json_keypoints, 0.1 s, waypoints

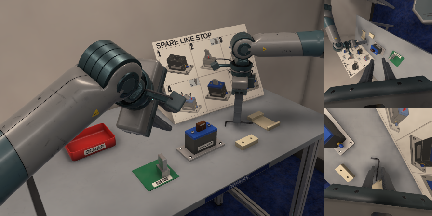R 516 -488 23, 0 0 -100, 43 -90 0, 24. L 483 -69 244, 18 -68 -71, -18 68 -71, 30. Base. Camera 122 359 586, 57 -65 -49, -77 -64 -5
{"right": {"points": [516.1, -487.9, 143.5, 506.3, -467.9, 23.5, 525.1, -507.7, 23.4]}, "left": {"points": [461.4, 12.4, 328.4, 478.8, -52.3, 225.7, 488.1, -86.6, 261.3]}, "base": [0.0, 0.0, 0.000]}

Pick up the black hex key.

{"right": {"points": [515.8, -487.9, 132.2, 506.3, -467.9, 12.2, 525.1, -507.7, 12.2]}, "left": {"points": [461.0, 12.6, 328.5, 478.9, -51.9, 225.8, 488.0, -86.3, 261.3]}, "base": [0.5, 0.0, 0.000]}
